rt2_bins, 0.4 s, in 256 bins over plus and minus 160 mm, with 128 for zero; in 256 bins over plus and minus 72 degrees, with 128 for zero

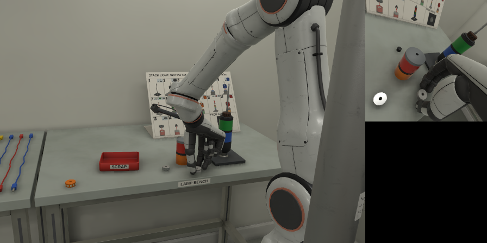R 549 -146 21, 0 0 -100, 35 -94 0, 32, tips 22 40 177, 34 93 178, 9 92 178, -14 59 82, -31 57 74. Camera -215 487 461, 77 -57 -28, -58 -81 4

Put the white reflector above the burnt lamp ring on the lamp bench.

0 128 128 135 128 128 128 173 127 126 128 128 130 128 128 129 128 128 128 132 128 128 131
